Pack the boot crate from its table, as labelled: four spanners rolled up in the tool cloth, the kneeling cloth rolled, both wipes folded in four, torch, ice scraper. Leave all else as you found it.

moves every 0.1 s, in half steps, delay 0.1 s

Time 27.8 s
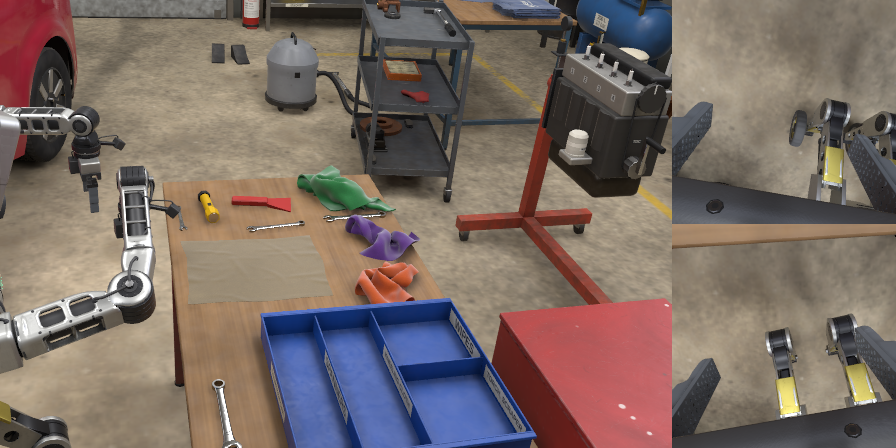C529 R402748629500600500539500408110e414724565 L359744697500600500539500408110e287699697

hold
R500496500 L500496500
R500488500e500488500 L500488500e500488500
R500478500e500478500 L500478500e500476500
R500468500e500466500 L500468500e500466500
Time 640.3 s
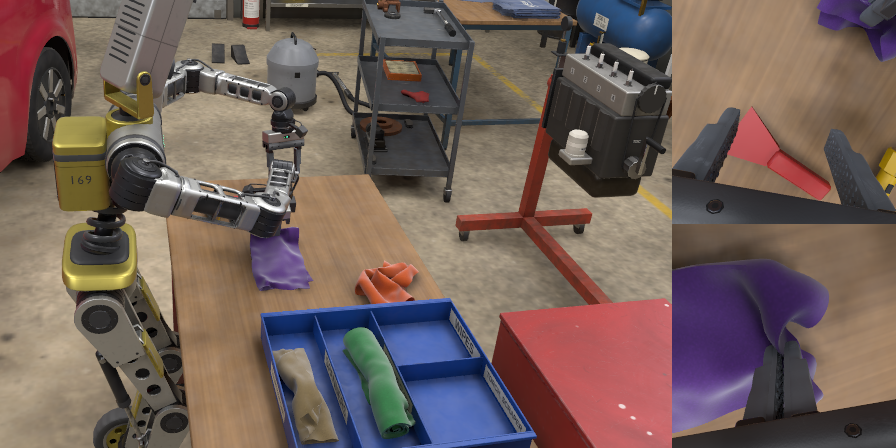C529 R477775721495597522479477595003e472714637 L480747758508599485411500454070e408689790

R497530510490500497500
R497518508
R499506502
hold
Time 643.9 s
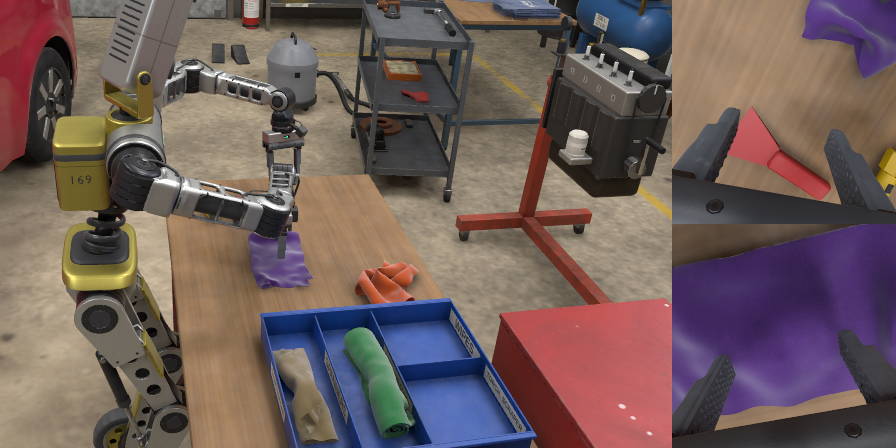C529 R480777702500600500482500598084e476711631 L480747758508599485411500454070e408689790

R501522498
hold
hold
hold
hold
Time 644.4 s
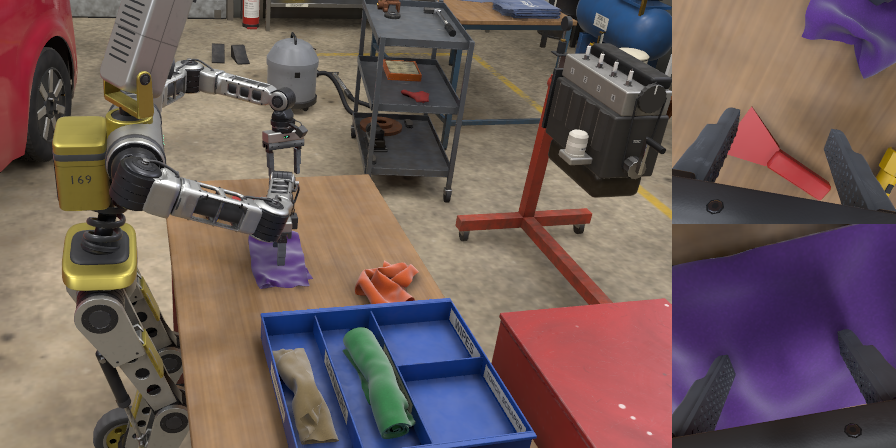C529 R480780702500600500482500598084e475714631 L480747758508599485411500454070e408689790

hold
hold
hold
R502500501
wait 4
R500504500
R500508500
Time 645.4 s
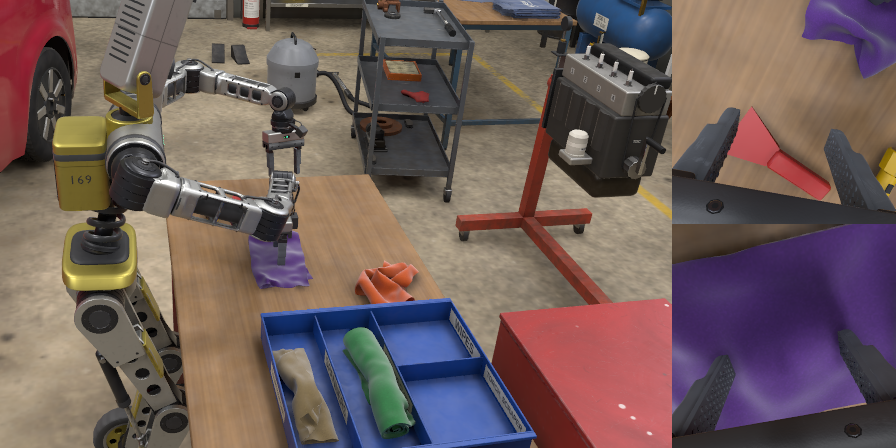C529 R481780702500600500482500598084e475713631 L480747758508599485411500454070e408689790

R500510500
R500508500
R500508500
R500508500500502500490
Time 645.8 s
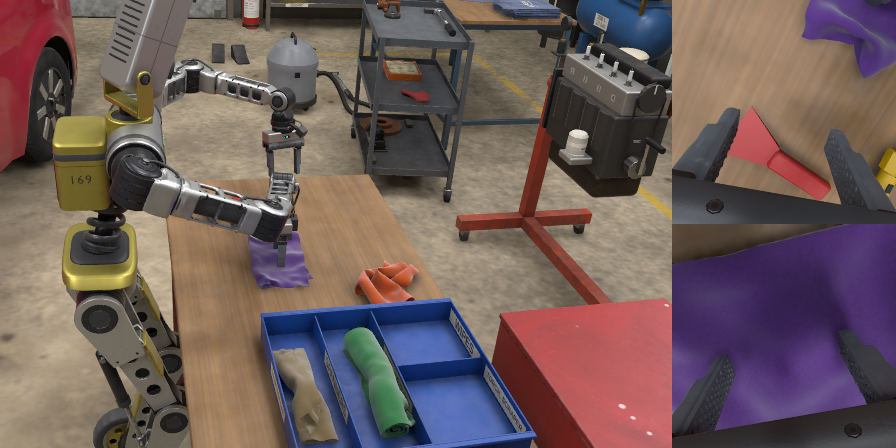C529 R480782702500600500482500598084e474714631 L480747758508599485411500454070e408689790

R500508500500502500490
hold
R498508499500500500503
R498508499500500500495
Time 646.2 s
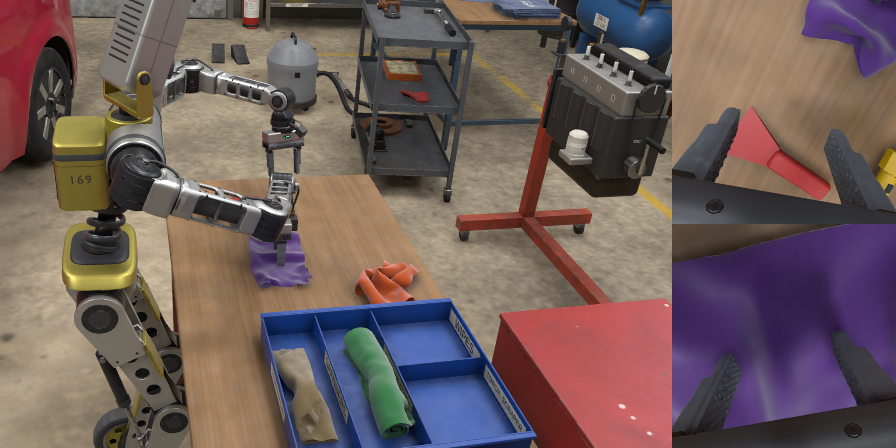C529 R480782702500600500483500599074e474714631 L480747758508599485411500454070e408689790

hold
R500508497499500502490
R501506498
R501508498500500500496
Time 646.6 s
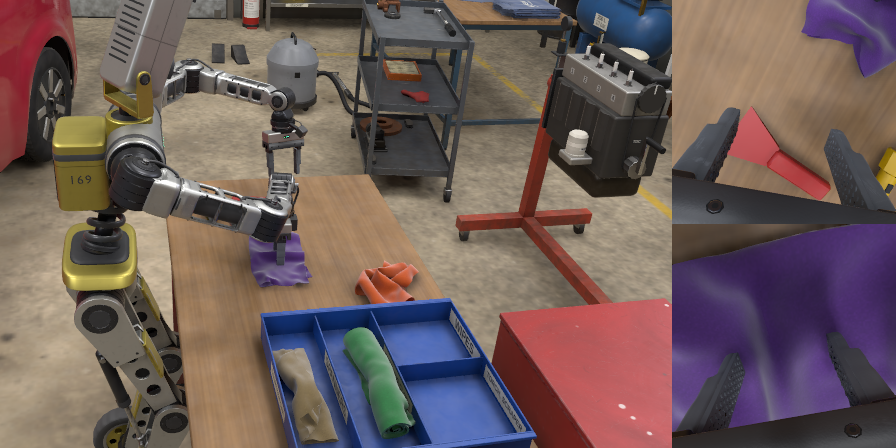C529 R480782702500600500483500599068e474714631 L480747758508599485411500454070e408689790

R501508498500500500500
hold
hold
R500506497500500500492
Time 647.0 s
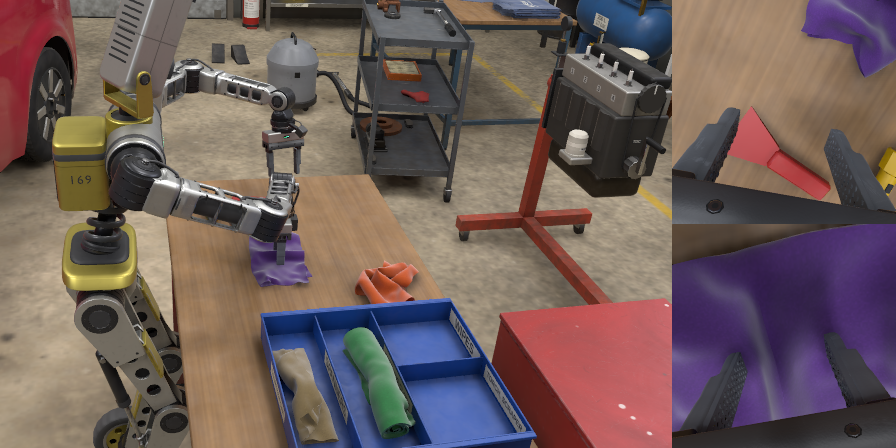C529 R480782702500600500483500599064e474714632 L480747758508599485411500454070e408689790

hold
R501508498
hold
R501508498500500500494
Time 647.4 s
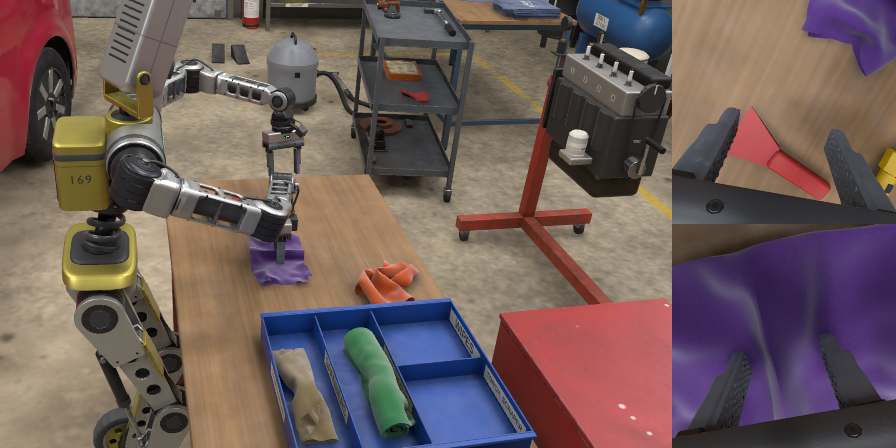C529 R480782702500600500483500598056e474714631 L480747758508599485411500454070e408689790

hold
hold
hold
R500506497499500502493
hold
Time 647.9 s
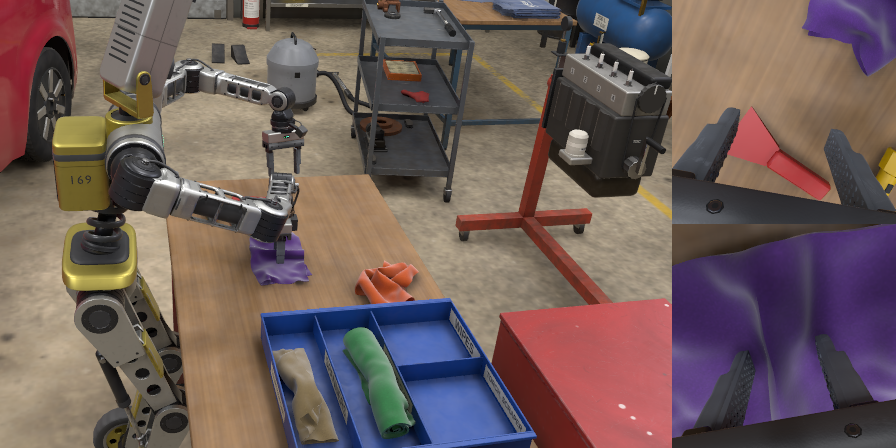C529 R480782702500600500482500598044e474714631 L480747758508599485411500454070e408689790

R501508498
hold
R501508498500502500493
hold
R500508497500500500500
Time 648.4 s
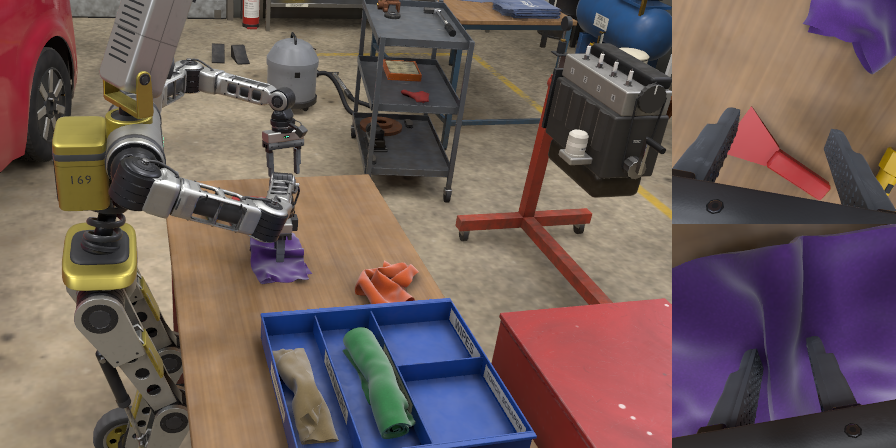C529 R480782702499600500483500599037e474714632 L480747758508599485411500454070e408689790

hold
R498508499500500500494
hold
hold
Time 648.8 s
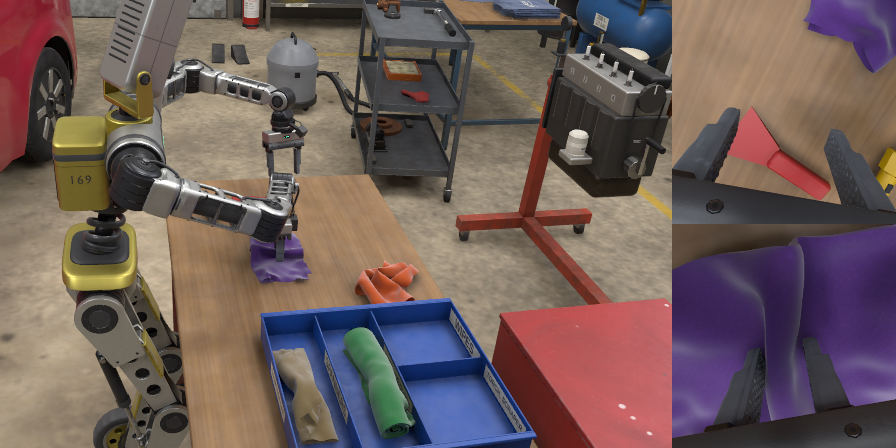C529 R480782702500600500483500599031e474714631 L480747758508599485411500454070e408689790

hold
R501506498499500502492
hold
R501508498500500500500
hold
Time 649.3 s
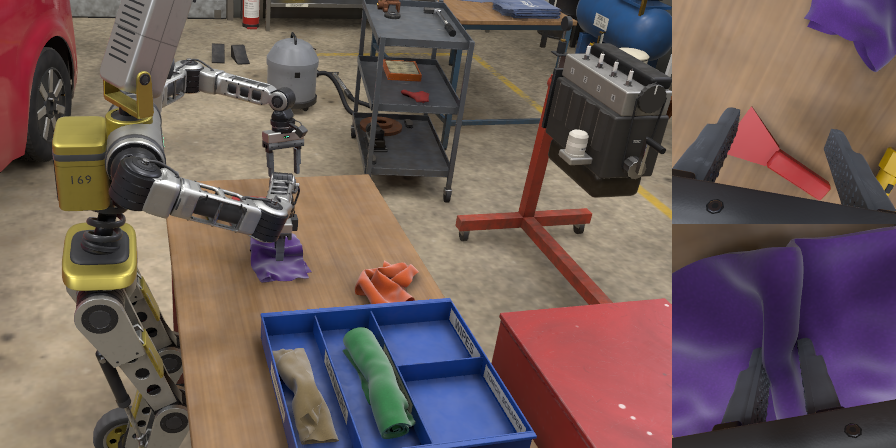C529 R480782702499600500483500598023e474714632 L480747758508599485411500454070e408689790

R501508498500500500494
hold
hold
hold
R500506497500500500493
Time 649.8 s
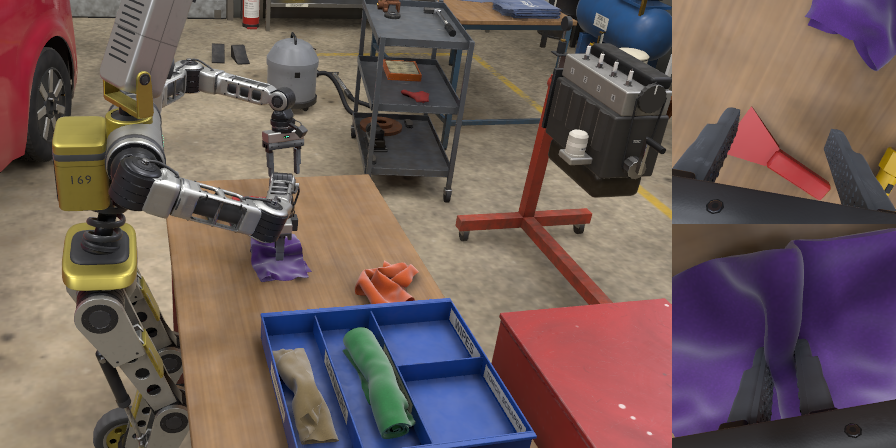C529 R480782702499600500482500598018e474714631 L480747758508599485411500454070e408689790

hold
R500508500500500500493
R500508500500500500493
R500508500500500500497
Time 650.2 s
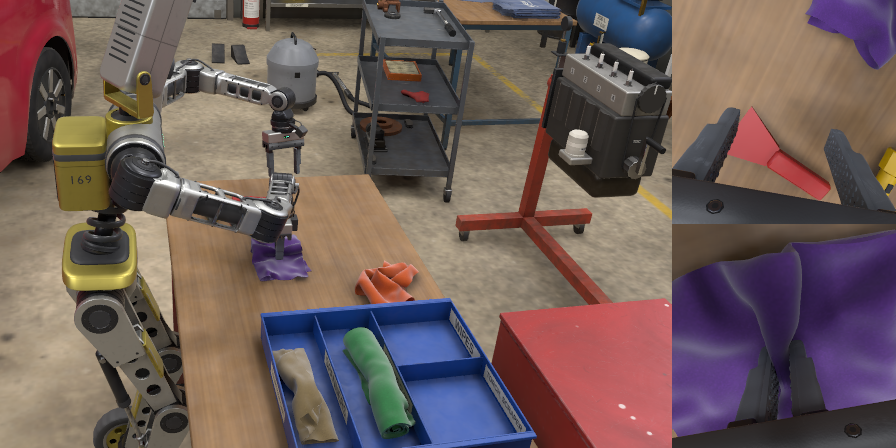C529 R480782702500600500482500598011e474714631 L480747758508599485411500454070e408689790

hold
R500508497499502502494
hold
R501506498500500500495
R501508498500500500495
